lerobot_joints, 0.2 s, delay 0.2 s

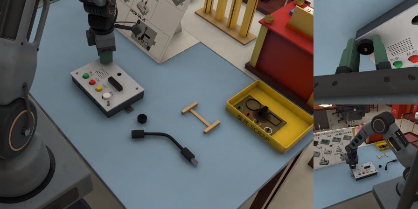R joints -32 40 102 0 38 56, 454 245 54, 1 0 -100, -39 -92 0, 27. Torso joints 505. Base. Camera 10 -482 787, 45 48 -75, 76 -64 4
{"j1.pos": -32.0, "j2.pos": 39.8, "j3.pos": 102.4, "j4.pos": -0.5, "j5.pos": 37.6, "j6.pos": 55.5, "grip.pos": 28, "t1.pos": 505.0, "forward.pos": 0.0, "left.pos": 0.0, "turn_left.pos": 0.0}

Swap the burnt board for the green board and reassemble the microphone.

{"j1.pos": -32.0, "j2.pos": 39.6, "j3.pos": 102.7, "j4.pos": 0.1, "j5.pos": 37.6, "j6.pos": 103.2, "grip.pos": 0, "t1.pos": 505.1, "forward.pos": -0.1, "left.pos": 0.0, "turn_left.pos": 0.0}
